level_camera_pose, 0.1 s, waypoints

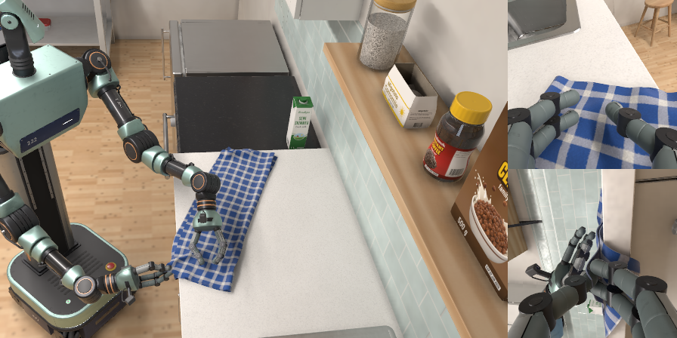R -152 1276 900, 95 -17 25, 16 99 4, 0, tips 0 -4 146, 12 6 147, -12 4 147. L -27 1241 921, 11 55 -83, -97 23 2, 26, tips 0 22 146, 12 -21 147, -12 -21 147. Camera 2194, 6 68 73, 100 -9 0
R462819475595483525516599504000t500500500i500500500m500500500 L493810480511555417403523502026t500500500i500500500m500500500

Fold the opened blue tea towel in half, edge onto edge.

R462818474596485525515599504001t500519490i500485493m500485492
